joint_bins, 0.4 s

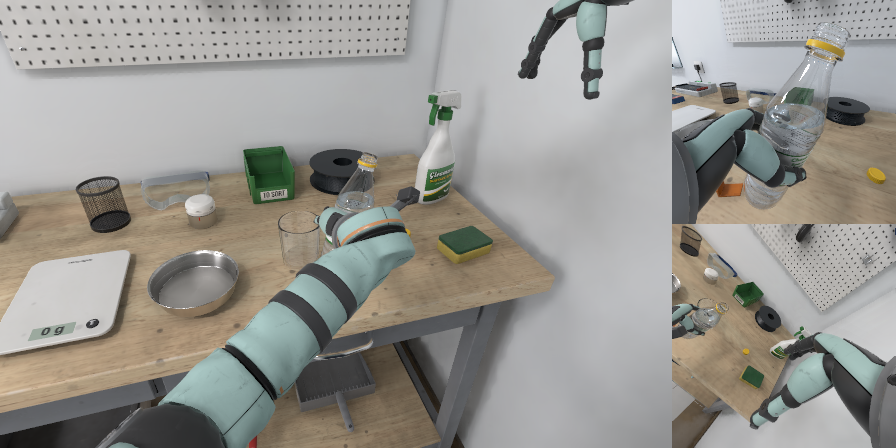R joints 153 64 -144 111 118 -48 70, 482 -213 386, 0 0 -100, 100 0 0, 81, tips 13 -10 103, 18 89 104, 3 89 105. L joints 48 11 -45 80 12 -80 141, 610 -15 125, 54 -50 -67, -74 -67 -9, 46, tips 12 -12 104, 19 -69 105, 4 -73 105. Torso joints 364. Camera 109 164 486, 80 -24 -55, -28 -96 2

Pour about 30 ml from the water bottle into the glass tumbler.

128 128 128 128 128 128 128 255 128 128 128 128 128 128 128 128 128 133 134 136 126 139 82 110 99 128 128 128 128 128 128 128 128 128 128
